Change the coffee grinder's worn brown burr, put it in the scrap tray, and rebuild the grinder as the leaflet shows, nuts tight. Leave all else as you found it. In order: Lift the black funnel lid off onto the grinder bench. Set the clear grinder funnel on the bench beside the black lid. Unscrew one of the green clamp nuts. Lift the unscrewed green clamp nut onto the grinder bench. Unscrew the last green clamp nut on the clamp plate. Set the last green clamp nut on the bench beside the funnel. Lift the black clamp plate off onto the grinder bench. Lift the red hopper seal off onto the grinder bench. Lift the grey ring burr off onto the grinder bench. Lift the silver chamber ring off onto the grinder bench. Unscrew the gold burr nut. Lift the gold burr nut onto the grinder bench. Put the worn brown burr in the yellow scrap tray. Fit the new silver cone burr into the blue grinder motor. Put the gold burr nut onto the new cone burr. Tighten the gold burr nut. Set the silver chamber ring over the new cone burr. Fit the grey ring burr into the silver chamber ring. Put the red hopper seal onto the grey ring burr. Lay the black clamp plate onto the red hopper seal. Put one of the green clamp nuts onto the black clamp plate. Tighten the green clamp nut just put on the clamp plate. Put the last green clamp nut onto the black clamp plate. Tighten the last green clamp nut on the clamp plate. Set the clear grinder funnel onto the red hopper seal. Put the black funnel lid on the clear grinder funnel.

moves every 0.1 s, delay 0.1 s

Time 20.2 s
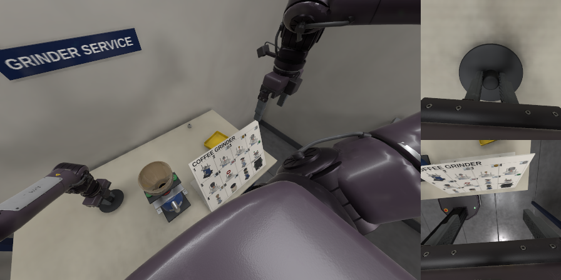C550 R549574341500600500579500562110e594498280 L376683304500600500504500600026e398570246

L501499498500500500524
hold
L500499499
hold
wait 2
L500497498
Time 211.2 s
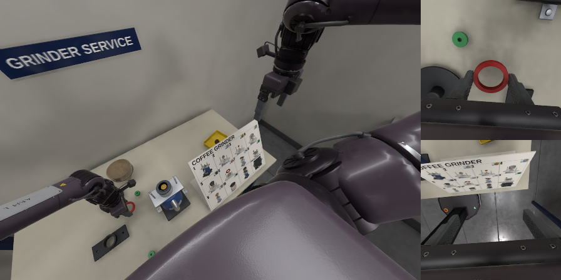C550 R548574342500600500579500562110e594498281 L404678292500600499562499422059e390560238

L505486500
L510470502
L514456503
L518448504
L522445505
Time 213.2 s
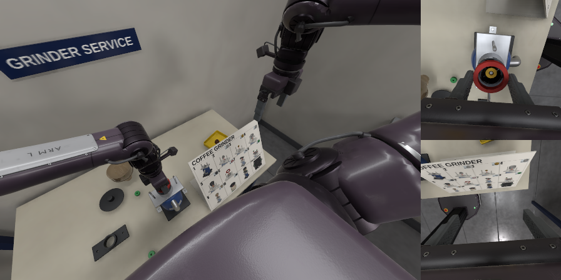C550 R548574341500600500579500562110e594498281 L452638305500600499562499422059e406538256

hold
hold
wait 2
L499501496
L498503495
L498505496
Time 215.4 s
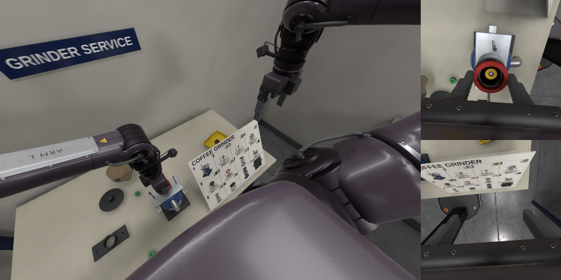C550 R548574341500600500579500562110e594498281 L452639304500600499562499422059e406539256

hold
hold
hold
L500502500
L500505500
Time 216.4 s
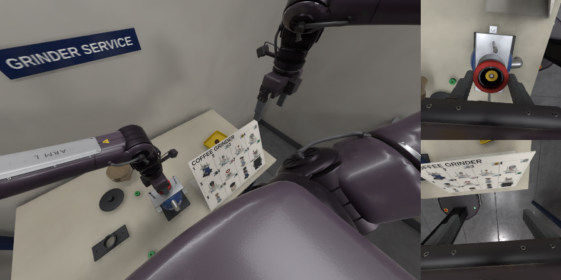C550 R548574341500600500579500562110e594498281 L452642305500600499562500422059e406540257

hold
hold
L500502498500500500519
hold
hold
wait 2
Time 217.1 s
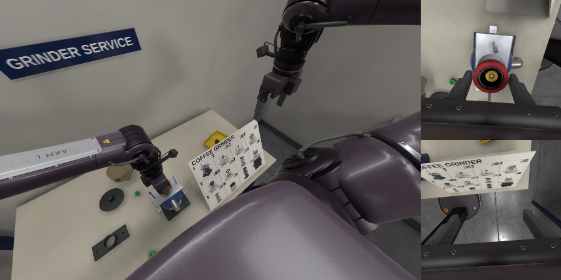C550 R548574342500600500579500562110e594498281 L452642305500600499562499422070e406540257

hold
L499497498
L497486497
L493476494
L480479486
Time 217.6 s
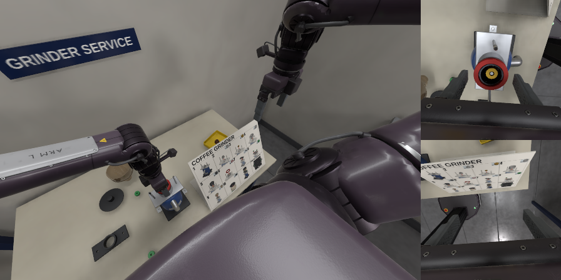C550 R548574341500600500579500562110e594498281 L451638304500600499562499422078e406539256

L468490477
L459505469
L456517466
L456525465e474507465
L457528466e478509466
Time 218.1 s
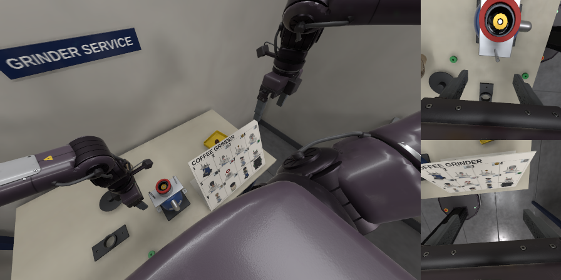C550 R548574341500600500579500562110e594498281 L432639291500600499562499422078e393537241

L460533468e481513468
L462537470500501500500e483518469
L462538471e485528468
L462538471e486533464
L462538471e491532465
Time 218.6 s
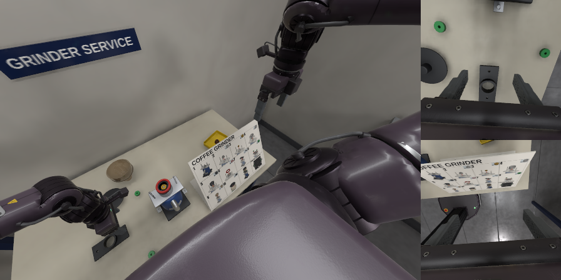C550 R548574342500600500579500562110e594498281 L410659274500600499562499421078e382545223

L463537472e494527468
L472531478
L481522485
L489513492
L494508495
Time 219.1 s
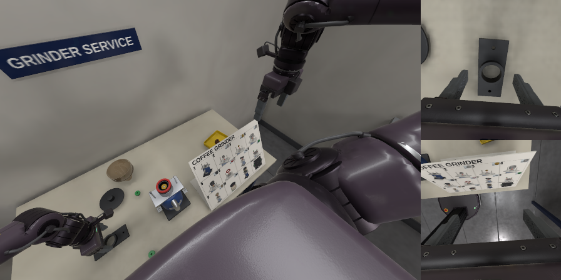C550 R548574342500600500579500562110e595498281 L395676263500600499562499421078e380558209

L497504497
hold
hold
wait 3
L501499500
hold
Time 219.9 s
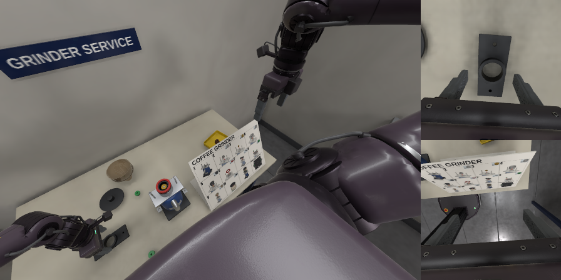C550 R548574342500600500579500562110e594498281 L393677262500600499562499421078e379559208

hold
hold
L501506497
L501512496
L500514496
L500514498
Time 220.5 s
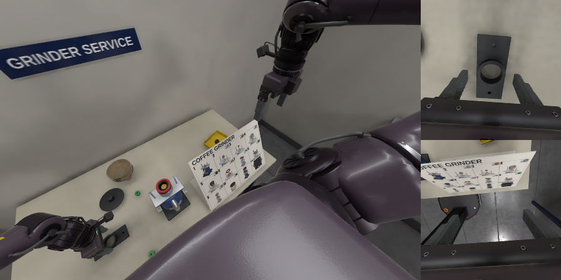C550 R548574342500600500579500562110e594498281 L394680262500600499562499421078e380560209

L501513499
L501512499501500500460
L500507499501499500460e502509500
L500502498500500500460
L500499499500500501460
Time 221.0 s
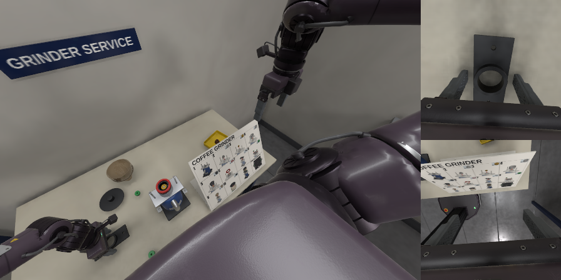C550 R548574342500600500579500562110e595498281 L394687261501600500562499422075e381565210

L500499499500500500460
L500500500500500500490
L500498500500500500490
L501491499500500500490
L501484499
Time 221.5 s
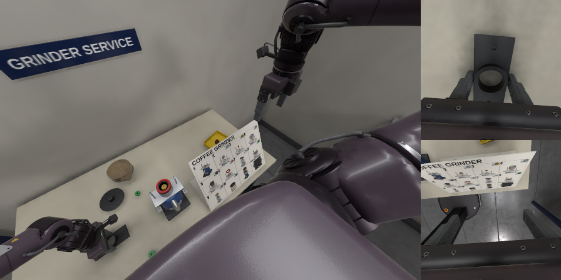C550 R548574342500600500579500562110e595499281 L394687261500600499562499422057e381565210

L500481499
L500483500
L501490499
hold
hold
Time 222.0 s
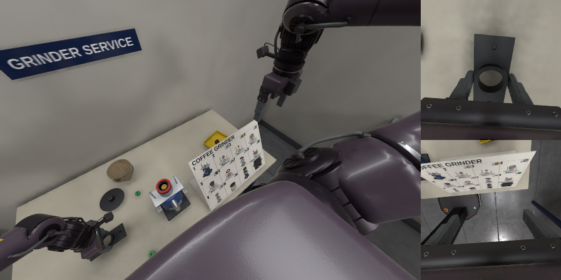C550 R548574342500600500579500562110e595498281 L394679262500600499562499422057e380561207

hold
hold
L500499499
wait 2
L506486504
L512471509
L518459513
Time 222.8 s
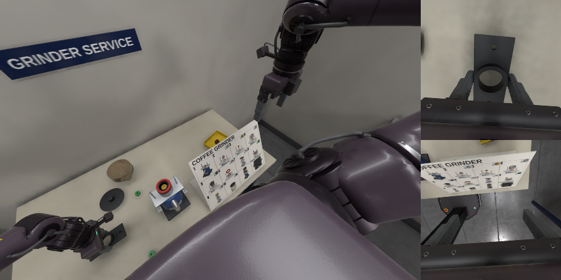C550 R548574342500600500579500562110e595498281 L395677262500600499562499422057e380560207

L524451516
L528447519
Re499500502 L530447521e503478521
L531450522e504477524
L533452523500500500500e507473528
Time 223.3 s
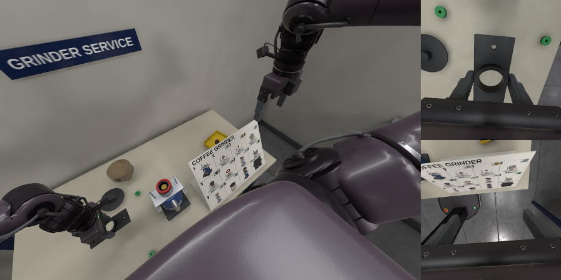C550 R548574342500600500579500562110e595498281 L408651272500600500562500422057e380550212

L536455525e514461536
L538458527e522455541
L541463529e526463541
L544468531e529474541
L547479533e534478542
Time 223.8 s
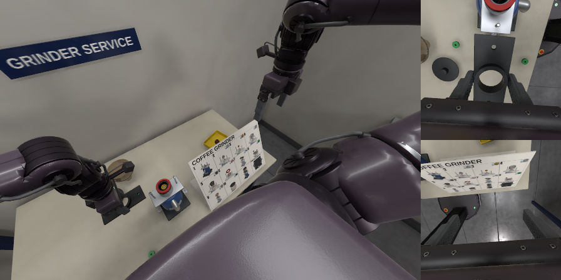C550 R548574342500600500579500562110e594498281 L428627287500600500562500422057e388531231

L547490534e537487543
L541504530
L534517523
L519521512
L506518503
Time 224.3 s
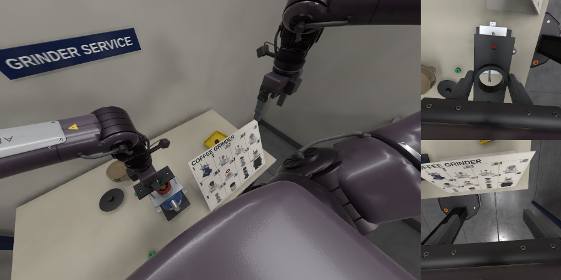C550 R548574341500600500579500562110e594498281 L451625303500600499562499422057e406527252

L499513499
L498510498
L500505499
hold
hold
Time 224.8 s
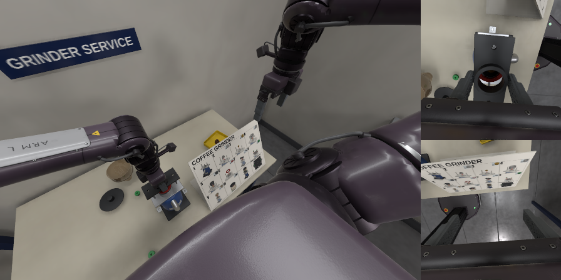C550 R548574341500600500579500562110e594498281 L452632305500600500562500422057e407531255

hold
L499499498
hold
L499499497
L498499497
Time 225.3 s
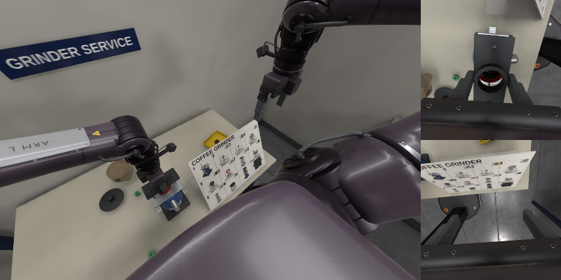C550 R548574341500600500579500562110e594498281 L452632305500600500562500422057e407531255

hold
hold
hold
L501501499500499500500
L501502499
L500504498
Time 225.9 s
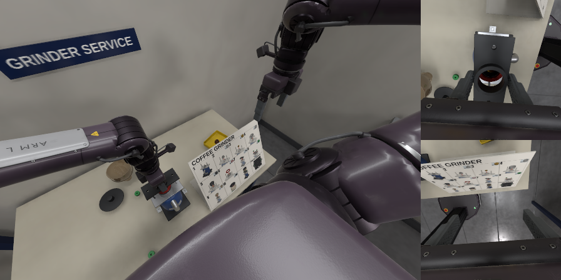C550 R548574341500600500579500562110e594498281 L452632305500600499563500422057e407532255

L500506498
L499508498
L499509499
L500510499
L500510498
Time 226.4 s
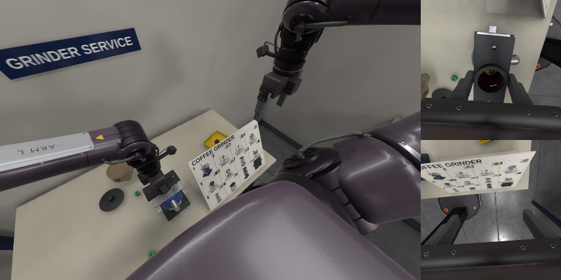C550 R548574341500600500579500562110e594498281 L452637304500600499563499422057e407534256

hold
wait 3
L500501498500500500521
hold
hold
hold
